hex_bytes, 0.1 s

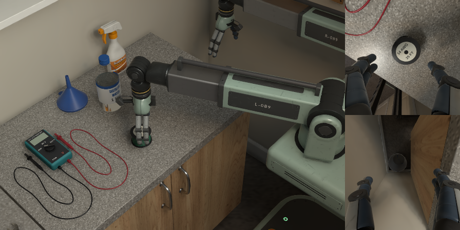R 173 1265 1675, 0 100 0, -69 0 -72, 126, tips 0 -75 146, 12 74 147, -12 74 147. L -127 1214 1172, 1 100 0, 7 0 100, 111, tips 0 65 146, 12 -63 146, -12 -63 146. Camera 1291, -2 70 71, 100 3 0

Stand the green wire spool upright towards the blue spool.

80080080080080080000080080080080080080080080080080F8048008008008001F9800800800800800800800800800
